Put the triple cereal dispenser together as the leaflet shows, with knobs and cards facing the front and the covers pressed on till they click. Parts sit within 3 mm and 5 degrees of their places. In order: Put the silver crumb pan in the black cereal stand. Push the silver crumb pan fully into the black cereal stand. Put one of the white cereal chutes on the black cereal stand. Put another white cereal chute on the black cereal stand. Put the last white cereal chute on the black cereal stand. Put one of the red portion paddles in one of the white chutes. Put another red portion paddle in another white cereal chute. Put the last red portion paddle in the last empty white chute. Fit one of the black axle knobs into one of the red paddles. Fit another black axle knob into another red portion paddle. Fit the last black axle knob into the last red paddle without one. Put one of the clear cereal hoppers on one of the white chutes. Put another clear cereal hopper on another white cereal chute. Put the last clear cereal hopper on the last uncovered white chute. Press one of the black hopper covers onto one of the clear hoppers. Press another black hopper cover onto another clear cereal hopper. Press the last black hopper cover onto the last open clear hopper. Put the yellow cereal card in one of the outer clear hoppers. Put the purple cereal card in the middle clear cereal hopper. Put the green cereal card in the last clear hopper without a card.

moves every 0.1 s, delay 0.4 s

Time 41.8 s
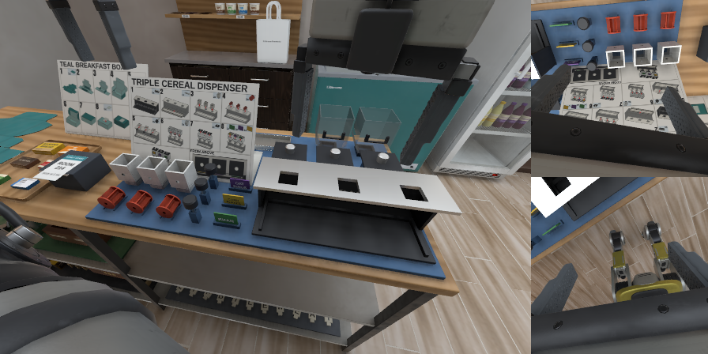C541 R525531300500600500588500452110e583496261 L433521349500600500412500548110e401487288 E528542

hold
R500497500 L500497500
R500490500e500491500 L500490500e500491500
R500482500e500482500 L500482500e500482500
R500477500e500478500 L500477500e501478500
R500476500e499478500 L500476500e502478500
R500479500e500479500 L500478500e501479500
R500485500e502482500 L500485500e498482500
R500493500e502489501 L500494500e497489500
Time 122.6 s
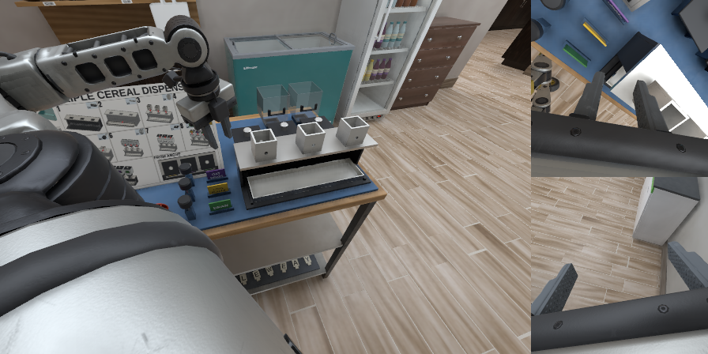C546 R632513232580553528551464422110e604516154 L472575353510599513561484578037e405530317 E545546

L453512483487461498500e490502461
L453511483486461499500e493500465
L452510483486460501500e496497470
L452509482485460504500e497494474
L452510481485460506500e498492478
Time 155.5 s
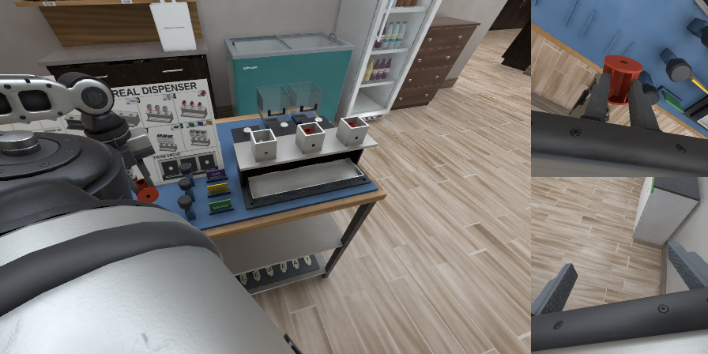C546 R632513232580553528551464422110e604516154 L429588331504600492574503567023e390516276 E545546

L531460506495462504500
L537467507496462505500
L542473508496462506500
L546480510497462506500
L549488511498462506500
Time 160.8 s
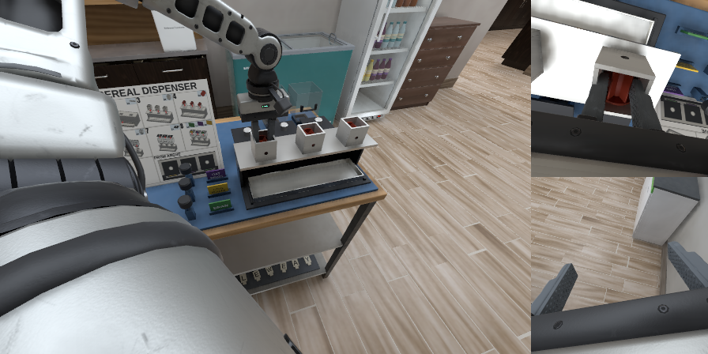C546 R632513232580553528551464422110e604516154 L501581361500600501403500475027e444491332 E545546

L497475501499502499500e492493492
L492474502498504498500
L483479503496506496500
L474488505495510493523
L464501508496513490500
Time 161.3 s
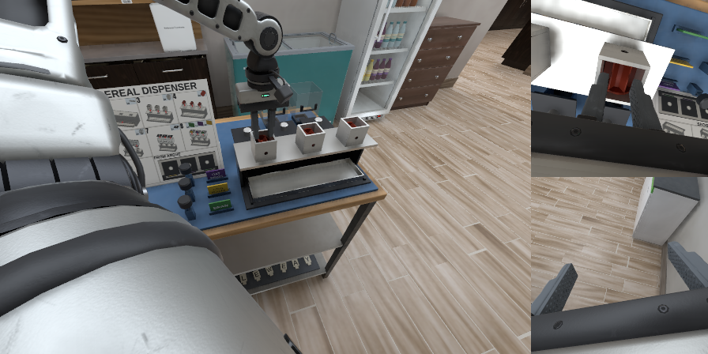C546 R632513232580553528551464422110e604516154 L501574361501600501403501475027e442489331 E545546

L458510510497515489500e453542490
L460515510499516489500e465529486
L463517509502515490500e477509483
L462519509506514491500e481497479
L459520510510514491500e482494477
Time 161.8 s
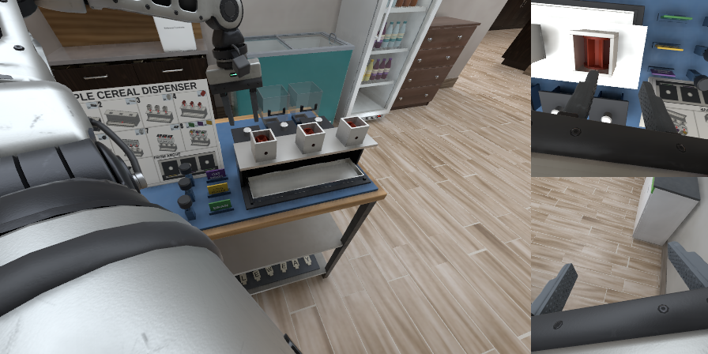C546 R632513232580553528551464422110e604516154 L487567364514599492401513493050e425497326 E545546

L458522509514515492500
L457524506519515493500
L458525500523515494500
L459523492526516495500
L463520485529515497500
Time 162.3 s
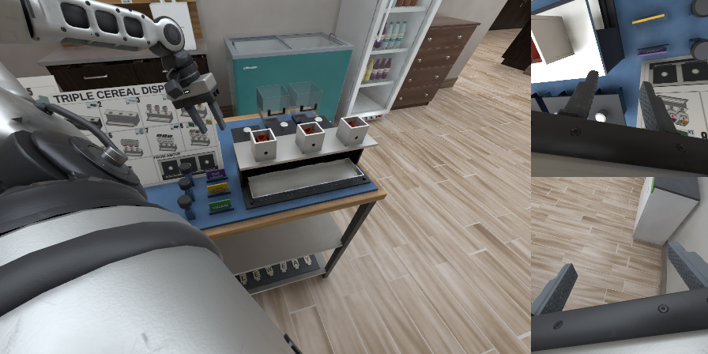C546 R632513232580553528551464422110e604516154 L465577370531595496408531523050e410504316 E545546

L469517480530514499500
L477516478526511501500
L486515481520508501500
L493513487513505501500
L497510494506503501500
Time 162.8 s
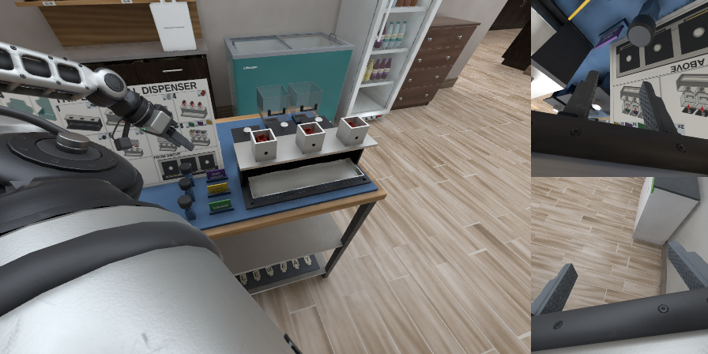C546 R632513232580553528551464422110e604516154 L444589367545584530423519561050e398504296 E545546

L499507498
hold
hold
hold
hold
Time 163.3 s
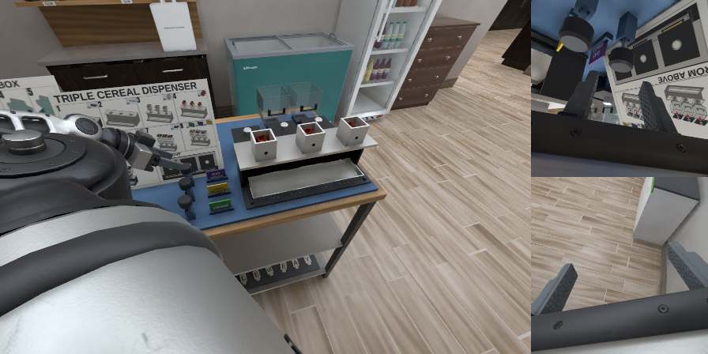C546 R632513232580553528551464422110e604516154 L438596360548574547431499572050e390515277 E545546

Le498511494
Le496520487
Le497524488
Le498525489
Le498526488
Le500528487
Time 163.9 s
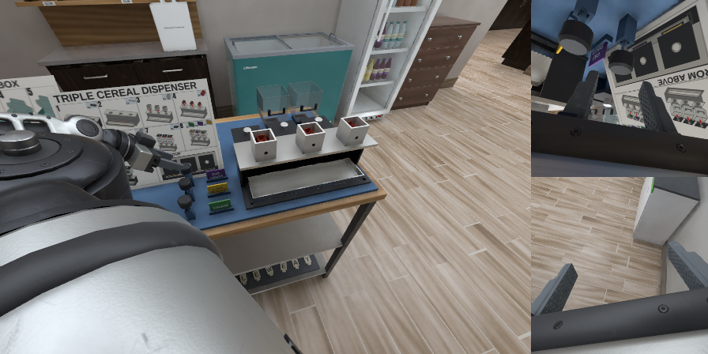C546 R632513232580553528551464422110e604516154 L438596359548574546431499572050e390517276 E545546

Le502531489
Le502522493
hold
hold
hold
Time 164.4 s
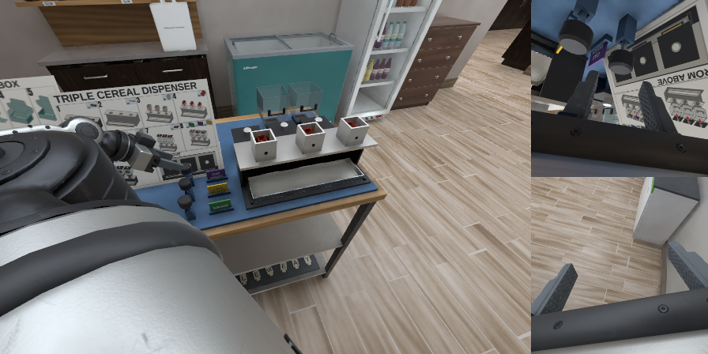C546 R632513232580553528551464422110e604516154 L438597359548574546431500572050e389532270 E545546

L501501501
L501504501e499495503
L502507502500500499500e499493507
L503509503e499495508
L504511504
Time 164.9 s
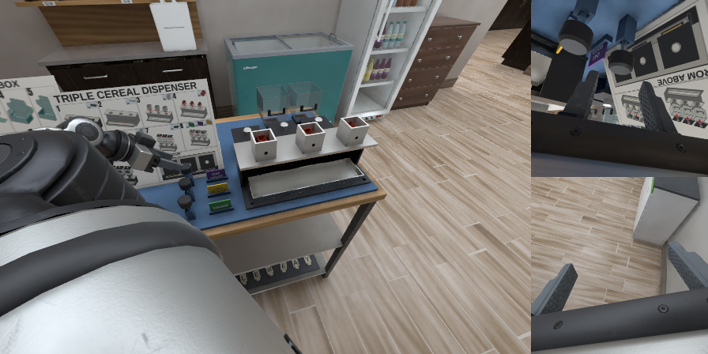C546 R632513232580553528551464422110e604516154 L438597359548574546431500572050e389537268 E545546

L505513505
L505513505
L505510504
L503507503
L502505502
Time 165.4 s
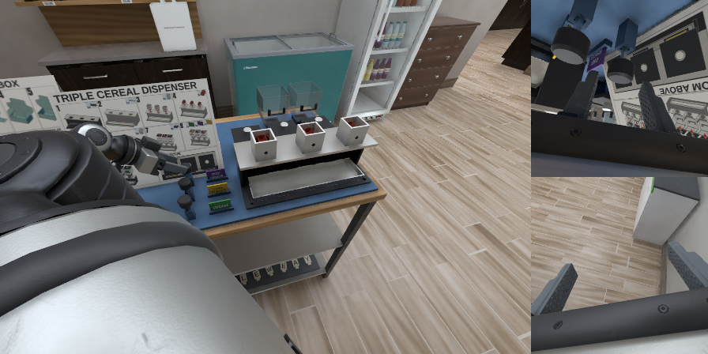C546 R632513232580553528551464422110e604516154 L440601361549574546431500572050e389536272 E545546

hold
hold
L500500500500500500473
hold
hold
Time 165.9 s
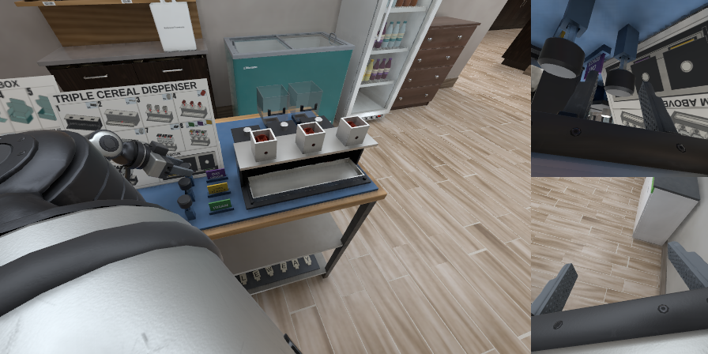C546 R632513232580553528551464422110e604516154 L442606363549574546431500572050e389537276 E545546

hold
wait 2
L500497500
L500492500
L499486500
L499481500
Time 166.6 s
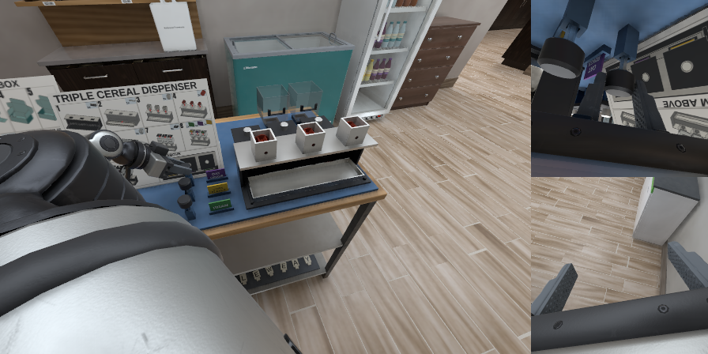C546 R632513232580553528551464422110e604516154 L442606363549574546431500572033e389537276 E545546

L500475500
L499470501501501501500
L498464502502504502500
L498460503503506503500
L500457504505507505500
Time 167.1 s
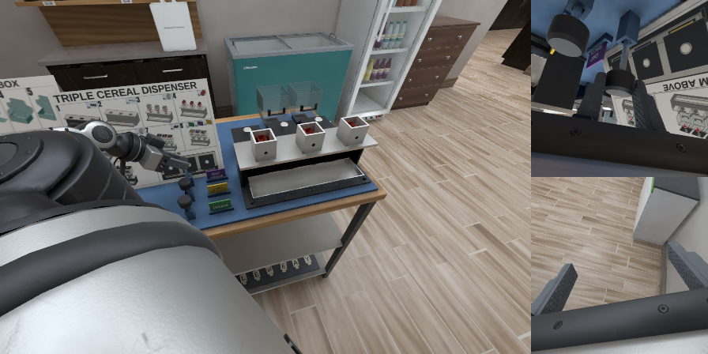C546 R632513232580553528551464422110e604516154 L442600363549574546431500572033e389535275 E545546

L504454504506509506500e499495501
L511453503506510507500
L519455502506511507500
L527461499506511508500
L534465498507511508500
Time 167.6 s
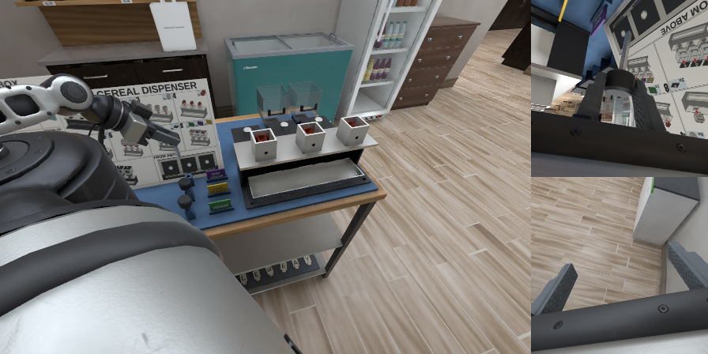C546 R632513232580553528551464422110e604516154 L441579364548574546437493577033e389529272 E545546

L539470497507511509500
L543475495507511509500
L545479494507511510500
L547483494508511510500
L548487493508511510500e515499546
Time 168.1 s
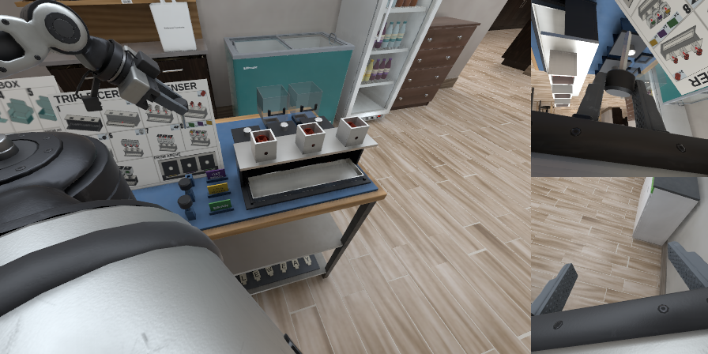C546 R632513232580553528551464422110e604516154 L455554364546576546459473587033e389524278 E545546

L549490493507511511500
L549493493507511512500
L550497493507511513500
L549499493507511513500
L548501493507512513500
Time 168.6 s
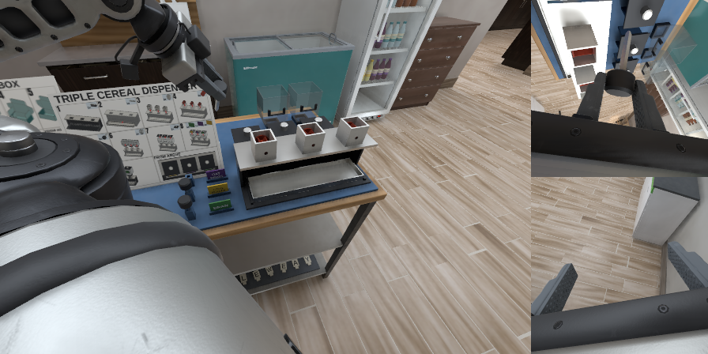C546 R632513232580553528551464422110e604516154 L481544360540578548485454588033e395519299 E545546

L548504492507512514500e573527548
L549506491507511515500e572514536
L549508491507512516500e566498524
L549510492507512516500e559486515
L547512492507512516500e553481508
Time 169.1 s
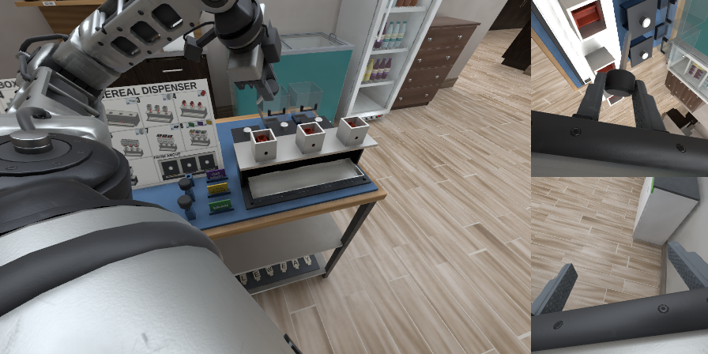C546 R632513232580553528551464422110e604516154 L505543356532580550514444582033e423531334 E545546

L546515492506512517500e552476503
L546519492506512518500e552474498
L544521493506512518500e551474493
L542524493505512519500e549476489
L540527494505512519500e552483484
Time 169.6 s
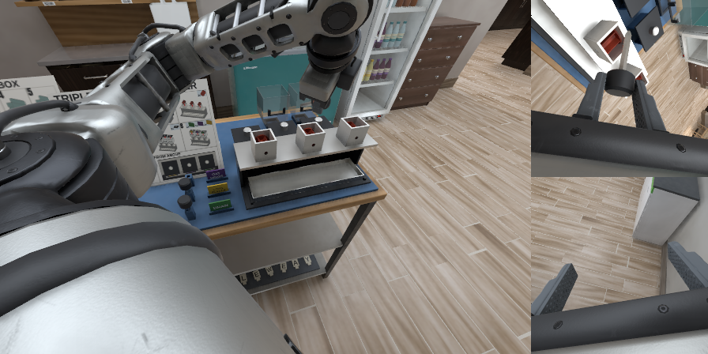C546 R632513232580553528551464422110e604516154 L534549351517581556552444565033e459529346 E545546

L538531494504511520500e552496481
L535534495504511521500
L531537496504511520500
L526538497503510519500
L519535500502508517500
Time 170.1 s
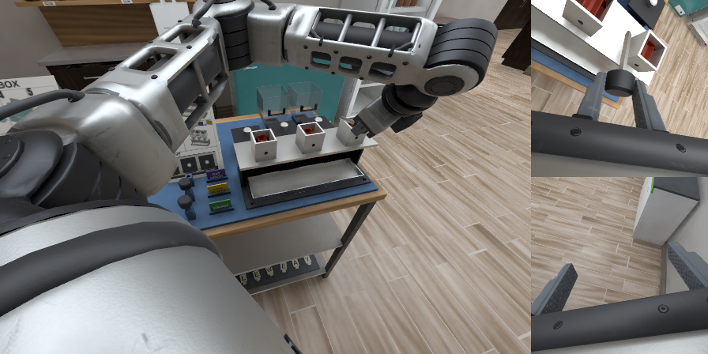C546 R632513232580553528551464422110e604516154 L558562347500577564582463544033e488516340 E545546

L513530504502506514500
L506522508501504509500
L501513510500502505500
L499506510
L499502507
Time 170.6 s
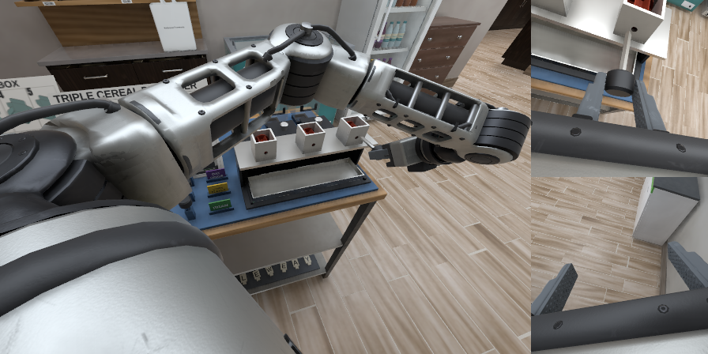C546 R632513232580553528551464422110e604516154 L572580346485569571596493527033e512523327 E545546

L499501504
hold
hold
hold
hold
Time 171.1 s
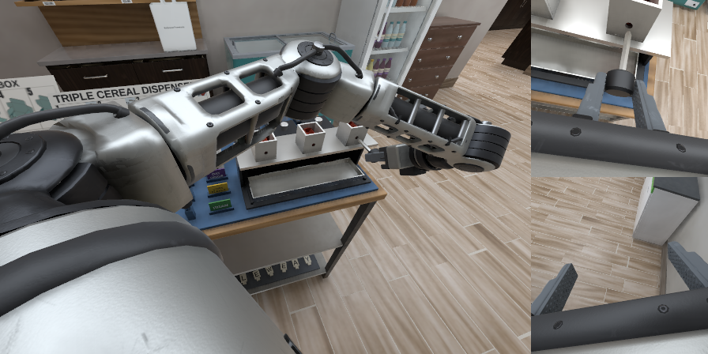C546 R632513232580553528551464422110e604516154 L573585351482567572597500525033e515528325 E545546

hold
L499499501500500501500
L499499502
L499499503500499501500
L498499505
L498500506
L498500507
L498500507
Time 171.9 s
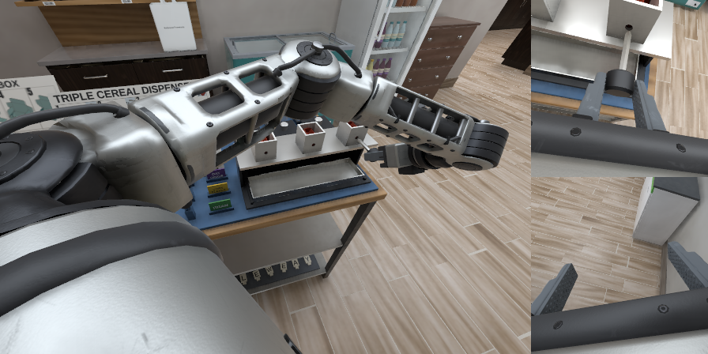C546 R632513232580553528551464422110e604516154 L573585352481567572597501525033e515528325 E545546

L498500506
L499500504
L500500502
L500500501
hold
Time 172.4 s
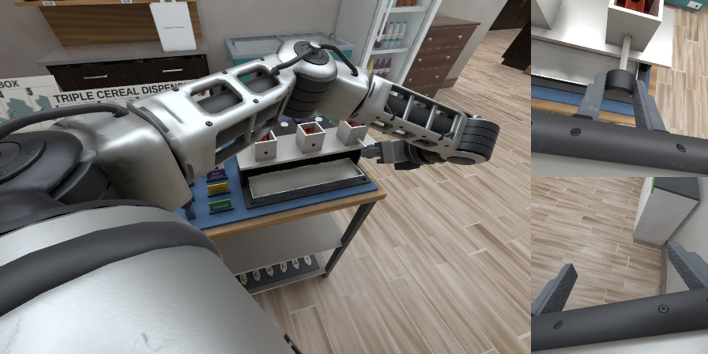C546 R632513232580553528551464422110e604516154 L572585355480567571597501525033e514528326 E545546

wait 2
L499500502
L499500504
L498500508
L497500512
L496500515
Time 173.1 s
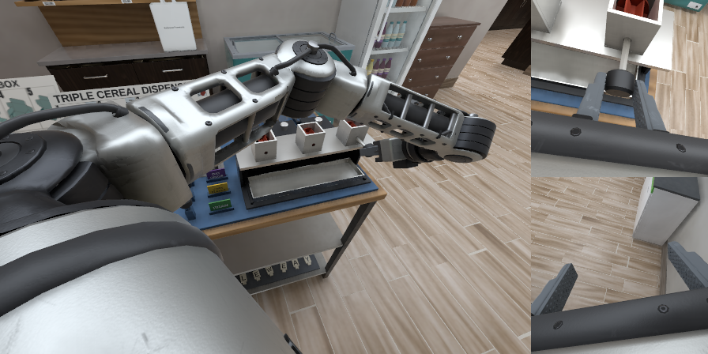C546 R632513232580553528551464422110e604516154 L571585356480567572597501526033e514528326 E545546

L495500516
L496500515
L497500512
L498500508
L498500506
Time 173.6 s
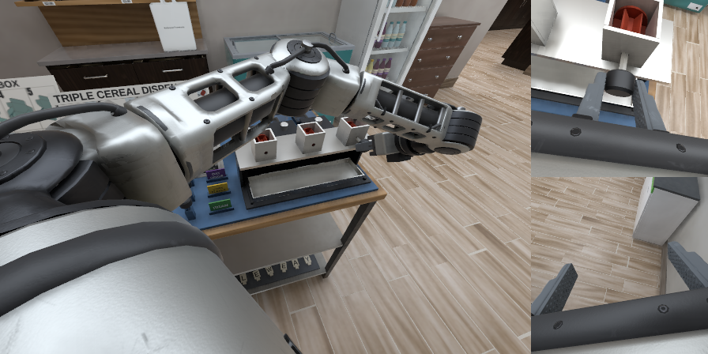C546 R632513232580553528551464422110e604516154 L570585362480567571597501526033e512528328 E545546

L499500504
hold
L500500500
L500500500
hold
